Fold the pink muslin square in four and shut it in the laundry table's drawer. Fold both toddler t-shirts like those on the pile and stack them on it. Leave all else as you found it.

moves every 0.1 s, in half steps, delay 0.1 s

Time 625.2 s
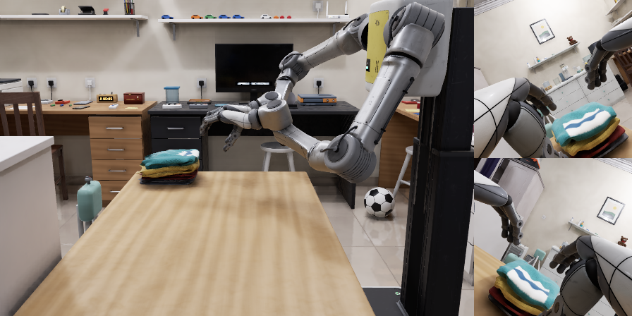C515 R482583656446580473419442490074t511505634i525596635m506596635r488597631e562531747 L485584624446580527581558489074t511494635i525404636m506404635r489403631e574579534

R521474506503498490500 L522474472496504489500e484478462
R523474506503500490500t500498500r500502500 L523472470496504489500t500503499i500497500m500497500r500497500e485478463
R526470505503498490500t500498500i500502500m500502500r500503500 L523472467496504489500e487478465
R528470507504498488500t499496500i500503500m500504500r500504500 L521472466496504489500t500503500i500497500m500496500r500497500e487476465
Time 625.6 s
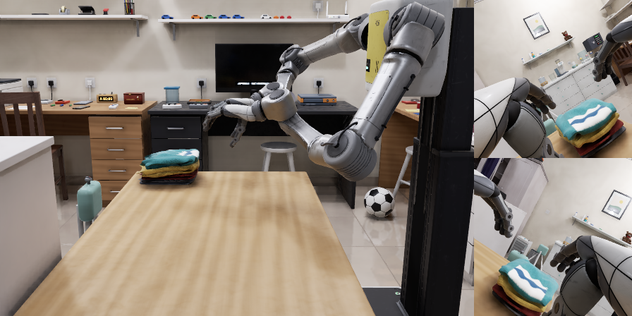C515 R487578658452584474415448489080t511503634i525600636m506599635r489600631e563524751 L490579618453584526584552485082t511498634i525400636m506400635r489399631e572575527

R527468508504498488500 L523470467497504488500m500497500e487472465
R527470508504498488500t500497500i500503500m500503500r500503500 L523470467497504488500t499503500i500497500m500497500r500497500
R524470508504498488500t500498500i500503500m500502500 L523470467496504489500t500502500i500497500m500498500r500497500
R524472508504498488500t499497500i500504500m500504500r500504500 L523470467496504489500t499504500i500496500m500496500r500496500
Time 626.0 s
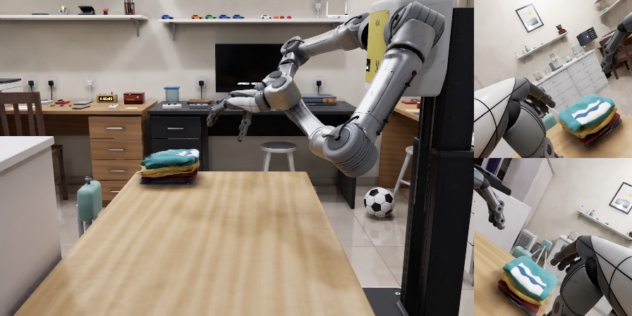C515 R492573660460588476411456486088t510499634i525603636m506603635r489604631e564516754 L495574611461589526588544481088t510501634i525397636m507396635r489396631e570570519

R525470507503498490500m500503500r500503500 L525470468496504489500m500497500
R524472508503498490500t499497500i500503500m500504500r500504500 L523472470496504489500t499504500i500497500m500496500r500496500
R521474506503498490500 L521474470496504489500
R519476505503498490500t499497500i500503500m500503500r500503500e502462507 L518478474497504490500t500503500i500497500m500497500r500497500
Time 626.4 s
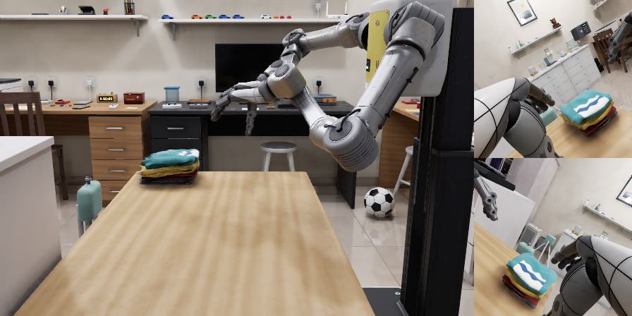C515 R497567662467592477408463484097t509495634i525608636m507608635r489608631e566508757 L499568605469592524590537477098t509506634i525392636m507392636r489392631e568565512

R518478504503498492500m500502500e500468503 L516480477496502492500r500498500
R518482504502500494500t500497499i500503499m500504500r500503500e502472504 L514482478498502493500t500503499i500497499m500497500r500497500
R515486504502500494500m500503500 L514484483499502494500m500497500
R509490502r500502500 L510490487498502496500r500498500
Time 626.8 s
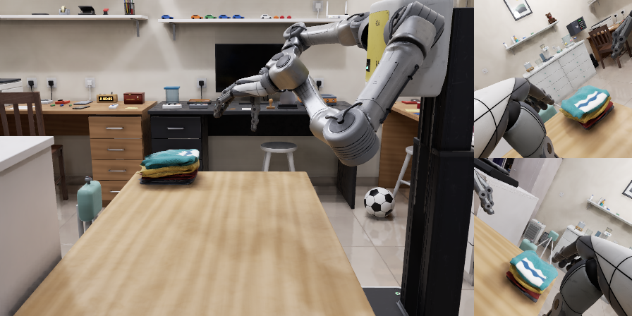C515 R501564663473594478407469483103t509492634i525611635m507611636r489612631e567501758 L503564600475594523592531475103t509509633i525389635m507389636r489388631e567560507

Rt500499500
L503498500
hold
hold
